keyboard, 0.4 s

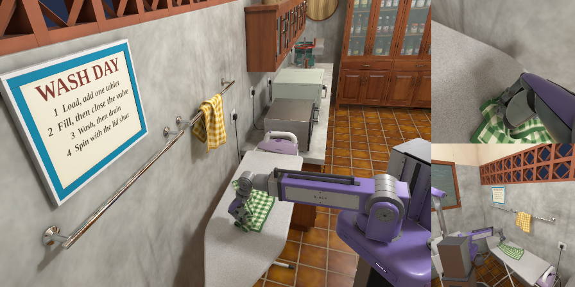R 39 958 985, 35 93 -14, -86 38 33, 0, tips 17 36 120, 23 45 118, 5 41 120, -8 29 64, -17 31 57. Camera 1879, -4 48 88, 100 9 0

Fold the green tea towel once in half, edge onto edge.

> d2 f4 s1
